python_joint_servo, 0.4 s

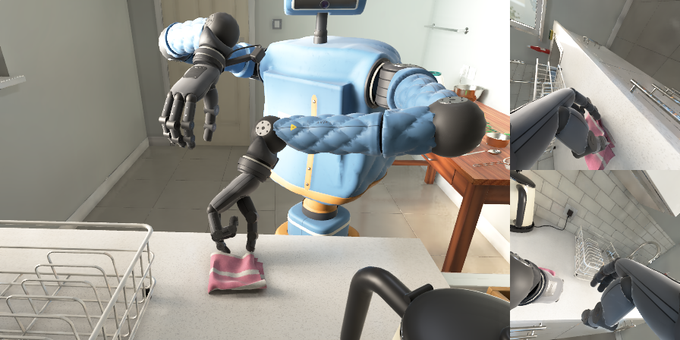R joints 112 5 -84 87 -115 78 -112, 554 100 1120, 10 6 -99, 95 30 12, 45, tips 17 16 124, 26 77 125, 6 78 125, -15 78 121. L joints 100 45 -101 113 49 -72 25, 564 223 936, 21 52 -83, -77 61 19, 18, tips 17 -23 123, 26 -70 125, 6 -44 75, -13 -40 67. Torso joints 324. Camera 889 635 1346, -60 -67 -43, -74 67 -1
right.servo_j([1.947, 0.088, -1.469, 1.518, -2.006, 1.366, -1.957])
right.gripper.move(0.045)
right.move_thumb(0.017, 0.016, 0.124)
right.move_index(0.026, 0.077, 0.125)
right.move_middle(0.006, 0.078, 0.125)
right.move_ring(-0.015, 0.078, 0.121)
left.servo_j([1.738, 0.784, -1.761, 1.968, 0.864, -1.249, 0.435])
left.gripper.move(0.018)
left.move_thumb(0.017, -0.023, 0.123)
left.move_index(0.026, -0.070, 0.125)
left.move_middle(0.006, -0.044, 0.075)
left.move_ring(-0.013, -0.040, 0.067)
torso.move(0.324)

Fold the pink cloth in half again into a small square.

right.move_index(0.026, 0.078, 0.125)
right.move_middle(0.006, 0.078, 0.124)
left.servo_j([1.628, 0.933, -1.737, 2.110, 0.551, -1.092, 0.620])
left.move_thumb(0.017, -0.022, 0.124)
left.move_index(0.025, -0.071, 0.125)
